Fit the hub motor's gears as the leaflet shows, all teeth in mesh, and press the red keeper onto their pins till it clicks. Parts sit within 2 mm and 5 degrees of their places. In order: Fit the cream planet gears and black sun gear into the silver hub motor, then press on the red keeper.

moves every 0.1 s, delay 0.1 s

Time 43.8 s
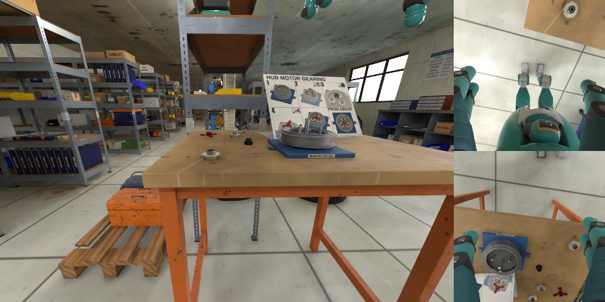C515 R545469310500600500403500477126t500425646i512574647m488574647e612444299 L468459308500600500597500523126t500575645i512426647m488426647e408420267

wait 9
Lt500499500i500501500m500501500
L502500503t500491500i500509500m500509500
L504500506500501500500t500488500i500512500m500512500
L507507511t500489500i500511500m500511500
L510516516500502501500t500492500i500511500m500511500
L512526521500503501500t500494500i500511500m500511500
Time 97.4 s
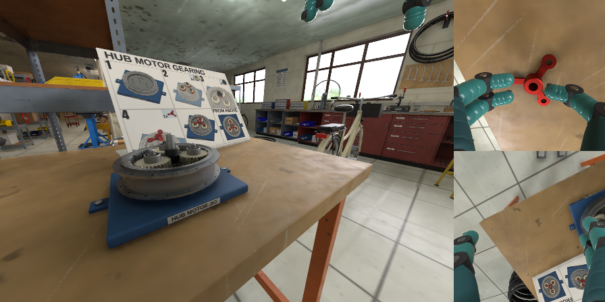C516 R545472308500600500402500478126t500425646i512574647m488574647e612446296 L378527315495600498593505536034t500526630i512475631m488475631e373456243

L503501499501499500500
L506503497
L504506498
L501509499
L500509500
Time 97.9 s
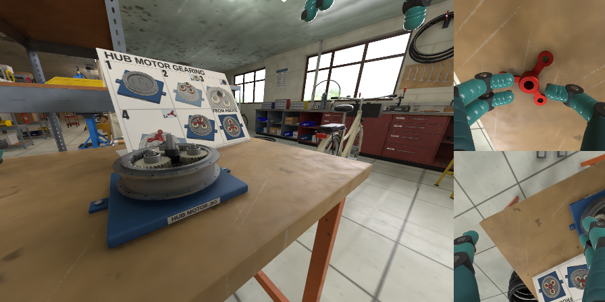C516 R545472308500600500402500478126t500425646i512574647m488574647e612446296 L380529314495600499593505537034t500526630i512475631m488475631e373456243

L500507500
L499504500
L500503500
hold
hold
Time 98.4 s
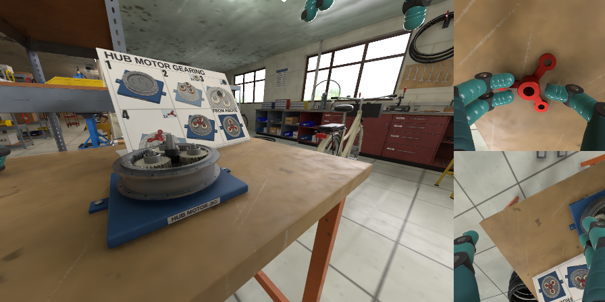C516 R545472308500600500402500478126t500425646i512574647m488574647e612446296 L380532314495600499593505537034t500526630i512475631m488475631e373457243

hold
Lt500494500i500506500m500506500
hold
Li500506500m500506500
Lt500498500i500506500m500506500
Lt500498500i500506500m500506500
Lt500498500i500506500m500506500
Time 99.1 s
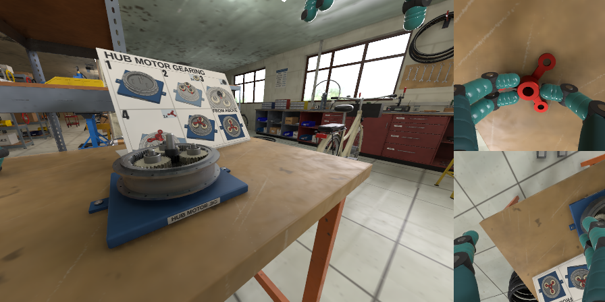C516 R545472308500600500402500478126t500425646i512574647m488574647e612446296 L380532314495600499593505537021t500520630i512482631m488482631e373457243

Lt500500499i500502499m500502499
Lt500495497i500504497m500504497
Lt500490494i500507495m500507495
Lt500489494i500508495m500508495
Lt500488494i500510495m500510495
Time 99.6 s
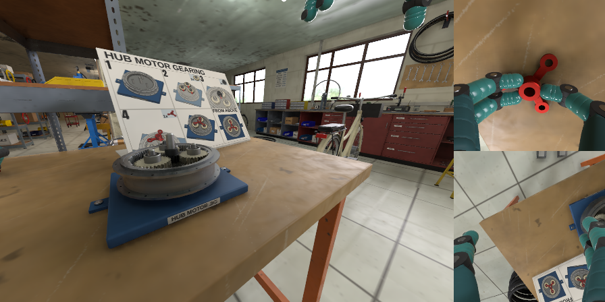C516 R545472308500600500402500478126t500425646i512574647m488574647e612446296 L380532314495600499593505537018t500520629i512485631m488484631e373457243

L500498500t500492497i500507497m500508497
L500495500
L500489500500499500500
L501483499500497500500
L503477499500496500500
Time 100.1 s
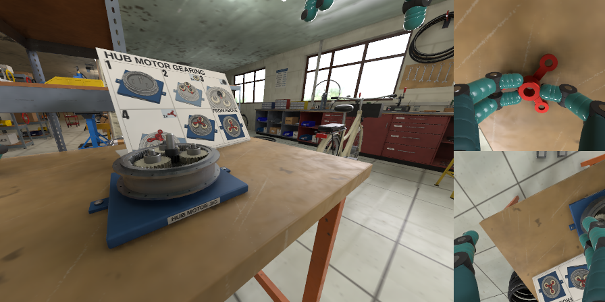C516 R545472308500600500402500478126t500425646i512574647m488574647e612446296 L380530314495600499593505537017t500519629i512485631m488484631e373457243

L505472500500495500500
L510467500500493500500
L518463500500492500500
L528464499499492500500
L538470498499491500500
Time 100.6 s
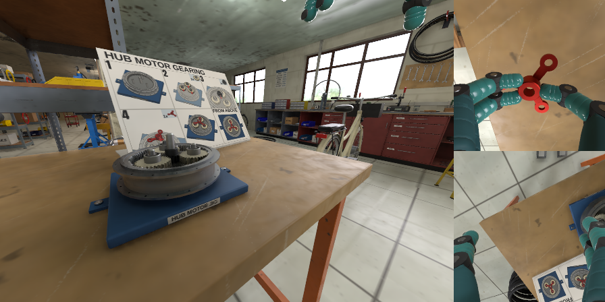C516 R545472308500600500402500478126t500425646i512574647m488574647e612446296 L385513314495600499588505548017t500519629i512485631m488484631e373451242

L545478498500490500500e508488510
L547486498500490500500
L549492498499491500500
L551497499499491499500
L552500499500490499500
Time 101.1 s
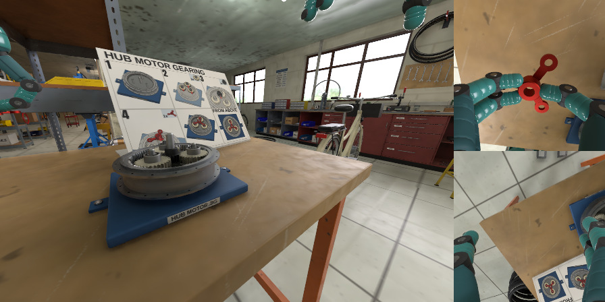C516 R545472308500600500402500478126t500425646i512574647m488574647e612446296 L409502313495600497578506563017t500519629i512485631m488484631e378446248

L551500498500490500500e517495523
L552500497500490500500e518493522
L551500498500490499500e521495524
L552499499500490499500e524497526
L552500499500490500500e529496528
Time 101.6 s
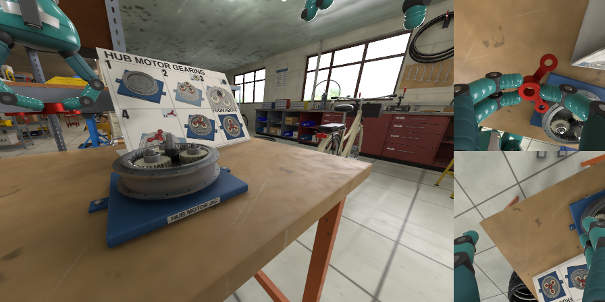C516 R545472308500600500402500478126t500425646i512574647m488574647e612446296 L438502312496600496565505576017t500519629i512485631m488484631e388444261

L552500499500491500500e530496526
L551502499500491499500e532495524
L547504498500491499500e529499521
L541502499500492500500e528499518
L534504499500493500500e525498514
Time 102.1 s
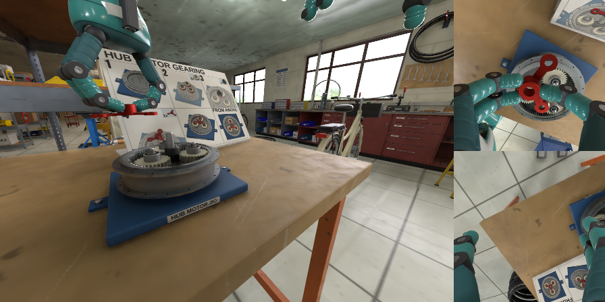C516 R549470305500600500402500478126t500425646i512574647m488574647e615444293 L470501309497600496550505587017t500519629i512485631m488484631e407440272

L527507499500495499500e519501511
L517508499500496499500
L509508500
L503506500
hold
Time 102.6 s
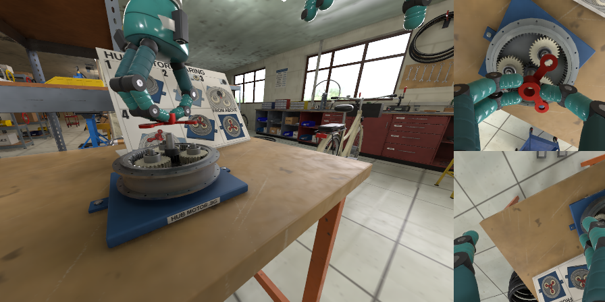C516 R545472308500600500402500478126t500425646i512574647m488574647e612446296 L479506311498600495542505591017t500519629i512485631m488484631e414442281

L500501500
hold
hold
L500501500499499500500
L499502499498498501500m500508495
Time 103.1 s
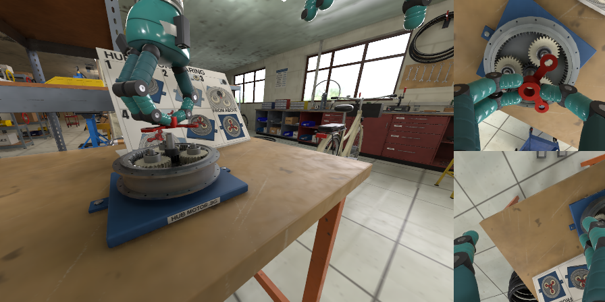C516 R545472308500600500402500478126t500425646i512574647m488574647e612446296 L480507311498600495542505591017t500519629i512485631m488484631e414443281

L499503499498498501500
L499505500
L499506500499500500500
L500505500
L500505500
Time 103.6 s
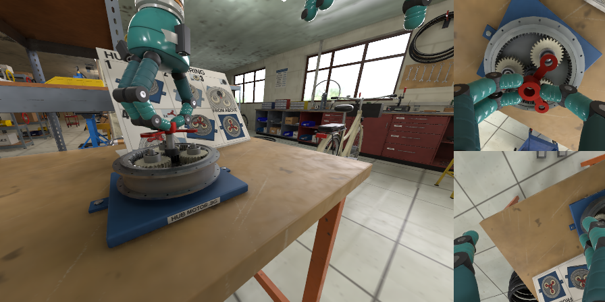C516 R545472308500600500402500478126t500425646i512574647m488574647e612446296 L479509311497600492540508591017t500519629i512485631m488484631e414444282

L500506500
L500506500
L500505500
L500505500
L499506500
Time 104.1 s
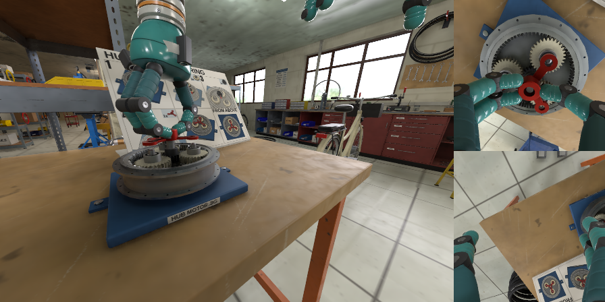C516 R545472308500600500402500478126t500425646i512574647m488574647e612446296 L479512311497600492540508591017t500520629i512485631m488484631e414446282

L499506500
L499505500
L500505500t500491497i500508496m500509495
L500506500t500490496i500509495m500510494
L499505500i500510495m500511494
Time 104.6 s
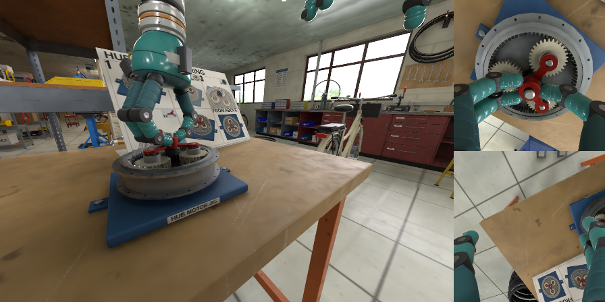C516 R545472308500600500402500478126t500425646i512574647m488574647e612446296 L479515311497600492540508591017t500520629i512485631m488484631e414447283

L499504500t500489495
hold
hold
L499503500
L499501500
L499500500
L499499500
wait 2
Lt500494498i500505498m500506497
Lt500500499i500501500m500501500
L499500500t500502500i500498500m500498500
L499501500t500503500i500497500m500497500
Lt500504500i500496500m500496500
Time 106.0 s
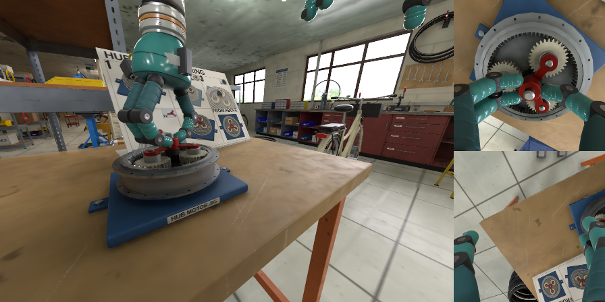C516 R545472308500600500402500478126t500425646i512574647m488574647e612446296 L479515311497600492540508591019t500521629i512485631m488484631e414447283

Lt500507501i500491500m500491500
Lt500505500m500493499
Lt500502500
Lt500499500
L500499500t500502500i500496499m500496500
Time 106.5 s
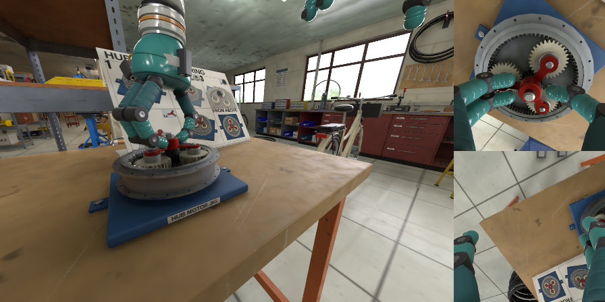C516 R545472308500600500402500478126t500425646i512574647m488574647e612446296 L479515311497600492540508591035t500527629i512475631m488475631e414448283

L500495500t500508503i500488505m500488506
L500489500t500512510i500488510m500488511
L500481499501500500500t500512512m500492509
L497474498502500500500t500508508i500493506m500494506
L491467494502500499500i500496503
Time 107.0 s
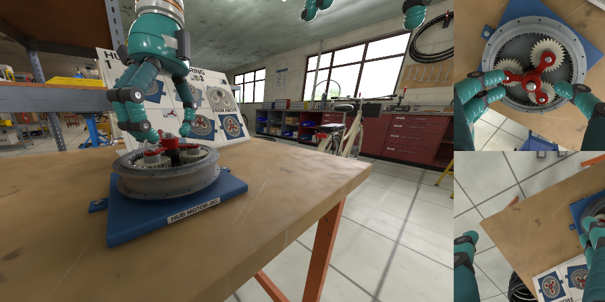C516 R545472308500600500402500478126t500425646i512574647m488574647e612446296 L479509310497600493540507591061t500540640i512462640m488462641e414445282

L487463492503500499500t500502501
L485463491503500499500t500500499
L487466491502500499500t500500499e486481483
L489472492502500499500
L491480494
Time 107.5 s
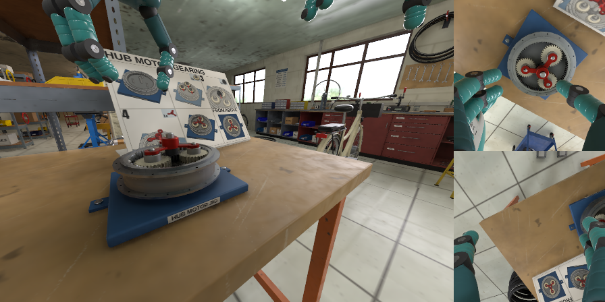C516 R545472308500600500402500478126t500425646i512574647m488574647e612446296 L472490306499600499540501592066t500542641i512459643m488459643e406435274

L493488496501500500500
L495495498
L498498499
hold
hold
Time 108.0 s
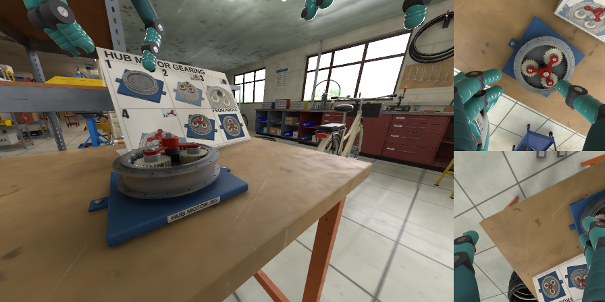C516 R545472308500600500402500478126t500425646i512574647m488574647e612446296 L469485305500600500540500592066t500542641i512459643m488459643e403432270

hold
hold
hold
hold
hold
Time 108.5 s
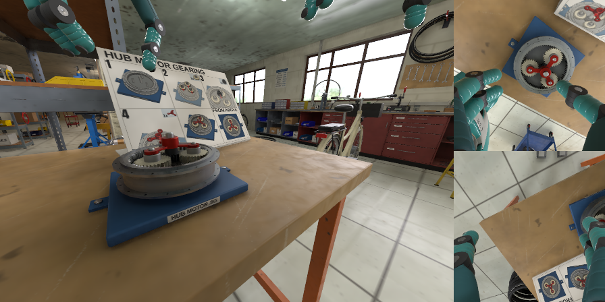C516 R545472308500600500402500478126t500425646i512574647m488574647e612446296 L469485305500600500540500592066t500542641i512459643m488459643e403432270

hold
hold
hold
hold
hold
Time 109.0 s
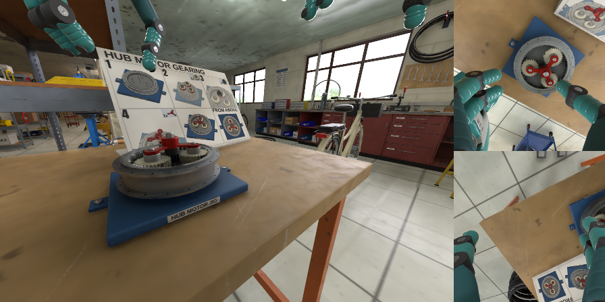C516 R545472308500600500402500478126t500425646i512574647m488574647e612446296 L469485305500600500540500592066t500542641i512459643m488459643e403432270

done
